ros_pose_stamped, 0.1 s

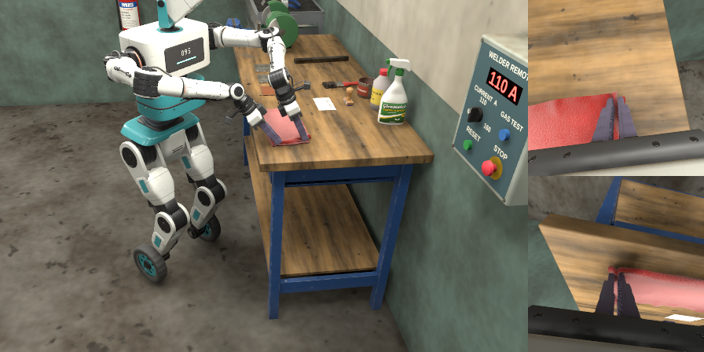R 567 39 922, 42 46 -78, -74 67 0, 8. L 629 126 922, 28 30 -91, 75 -67 1, 9. Camera 1448 -1193 1763, -51 66 -55, 79 61 1
right_pose: {position: {x: 0.5666, y: 0.0387, z: 0.9217}, orientation: {x: -0.384, y: 0.863, z: 0.133, w: 0.302}}
right_gripper: {position: 0.0082}
left_pose: {position: {x: 0.6288, y: 0.1259, z: 0.9217}, orientation: {x: -0.892, y: -0.400, z: -0.194, w: 0.083}}
left_gripper: {position: 0.0088}

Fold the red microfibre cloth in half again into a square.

right_pose: {position: {x: 0.5559, y: 0.0476, z: 0.9388}, orientation: {x: -0.385, y: 0.864, z: 0.132, w: 0.297}}
right_gripper: {position: 0.0067}
left_pose: {position: {x: 0.6195, y: 0.1366, z: 0.9407}, orientation: {x: -0.892, y: -0.400, z: -0.192, w: 0.085}}
left_gripper: {position: 0.0075}
